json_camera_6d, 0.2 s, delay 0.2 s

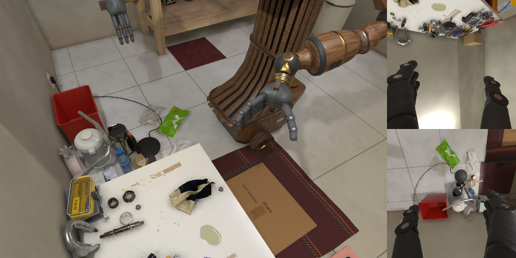R -309 -418 993, 0 64 76, 46 68 -57, 126, tips 0 -75 145, 23 74 147, 0 74 147, -23 74 147. L 199 -3 640, -40 85 -36, 89 25 -38, 126, tips 0 76 145, 23 -74 147, 0 -74 147, -23 -74 147. Camera 1188, 0 -64 -77
{"right": {"position": [-0.309, -0.418, 0.993], "rotation": [0.888, -0.353, 0.296, 0.460, 0.679, -0.572], "gripper": 0.126, "thumb": [0.000, -0.075, 0.145], "index": [0.023, 0.074, 0.147], "middle": [0.000, 0.074, 0.147], "ring": [-0.023, 0.074, 0.147]}, "left": {"position": [0.199, -0.003, 0.640], "rotation": [0.233, 0.469, 0.852, 0.889, 0.253, -0.382], "gripper": 0.126, "thumb": [0.000, 0.076, 0.145], "index": [0.023, -0.074, 0.147], "middle": [0.000, -0.074, 0.147], "ring": [-0.023, -0.074, 0.147]}}

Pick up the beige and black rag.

{"right": {"position": [-0.309, -0.413, 1.000], "rotation": [0.888, -0.353, 0.296, 0.460, 0.679, -0.572], "gripper": 0.126, "thumb": [0.000, -0.075, 0.145], "index": [0.023, 0.074, 0.147], "middle": [0.000, 0.074, 0.147], "ring": [-0.023, 0.074, 0.147]}, "left": {"position": [0.199, 0.003, 0.646], "rotation": [0.233, 0.469, 0.852, 0.889, 0.253, -0.382], "gripper": 0.126, "thumb": [0.000, 0.076, 0.145], "index": [0.023, -0.074, 0.147], "middle": [0.000, -0.074, 0.147], "ring": [-0.023, -0.074, 0.147]}}
